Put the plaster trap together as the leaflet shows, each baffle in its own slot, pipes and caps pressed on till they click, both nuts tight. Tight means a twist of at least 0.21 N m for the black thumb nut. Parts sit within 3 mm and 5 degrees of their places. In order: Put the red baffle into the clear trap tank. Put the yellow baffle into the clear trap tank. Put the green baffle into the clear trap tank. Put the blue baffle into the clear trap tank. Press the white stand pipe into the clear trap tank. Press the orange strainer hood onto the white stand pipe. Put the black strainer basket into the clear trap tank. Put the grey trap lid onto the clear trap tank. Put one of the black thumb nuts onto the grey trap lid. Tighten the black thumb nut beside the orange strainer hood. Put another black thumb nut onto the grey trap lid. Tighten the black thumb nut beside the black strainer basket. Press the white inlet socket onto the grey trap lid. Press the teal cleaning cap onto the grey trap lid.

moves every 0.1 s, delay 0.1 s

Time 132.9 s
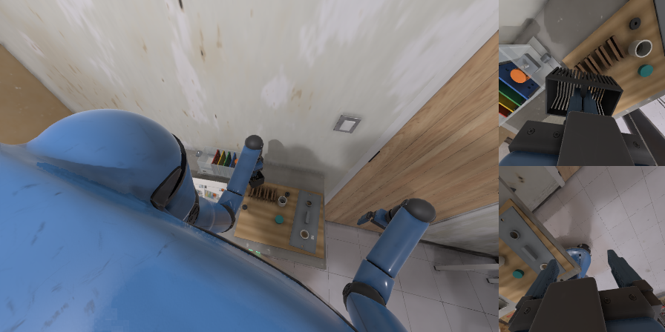C556 R629687291500600500578500437094e576649234 L505691367500600499544500410007e475654296 E538555

L477494533500510500500
L473496530501512500500
L469498528501513500500
L467499528501513500500
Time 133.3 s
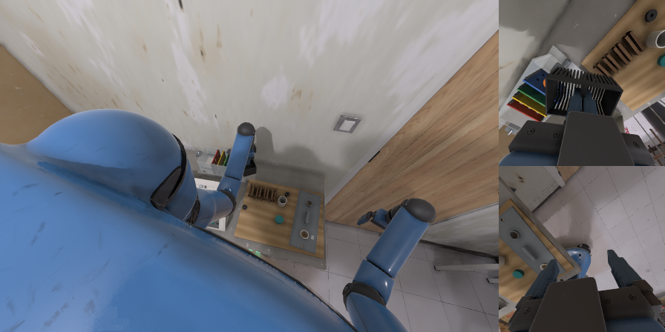C556 R629687291500600500578500437094e576649234 L494688384500600499526499404007e474649310 E538555

L467499527500513500500
L466499525500512500500
L466499522501511500500
L465499518501511501500
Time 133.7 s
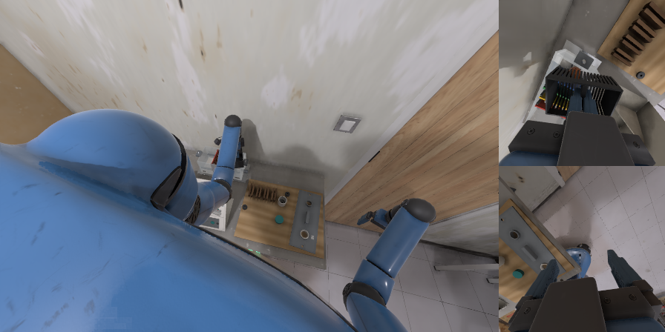C556 R629687291500600500578500437094e576649234 L479688396500600499507499400007e469645319 E538555

L463499515501510501500
L462499512500508500500
L462499511500508500500
L463499511500508500500
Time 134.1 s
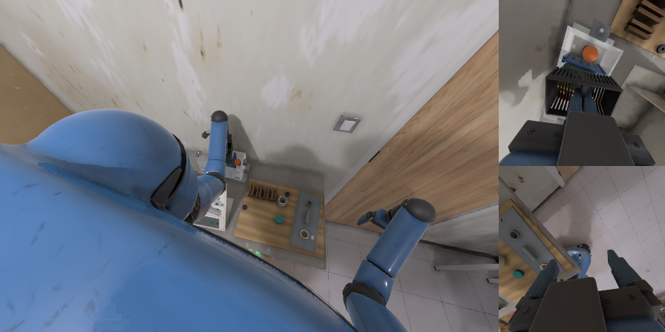C556 R629687291500600500578500437094e576649234 L462688402500600499492499400007e463642324 E538555

L463500511500507501500
L464501510501507501500
L468502509501506500500
L472503507500505500500
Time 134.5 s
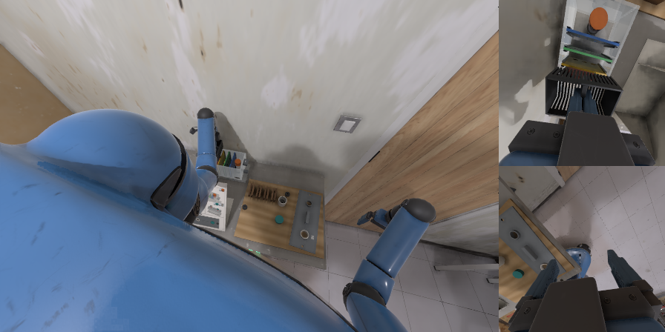C556 R629687291500600500578500437094e576649234 L448689407499600500482500402007e458639328 E538555

L479505505
L486507504500501500500
L492506502
L495504501
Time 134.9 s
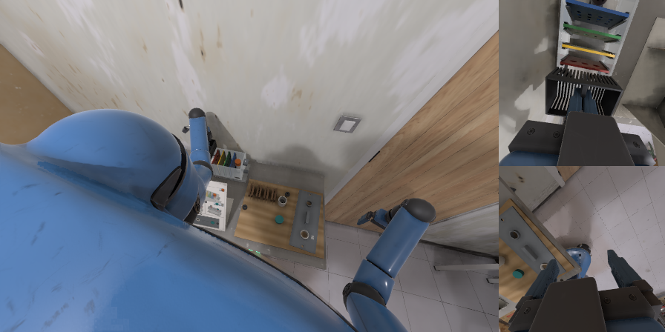C556 R629687291500600500578500437094e576649234 L438691409500600499477499403007e453635331 E538555

L497502500
hold
hold
hold
hold
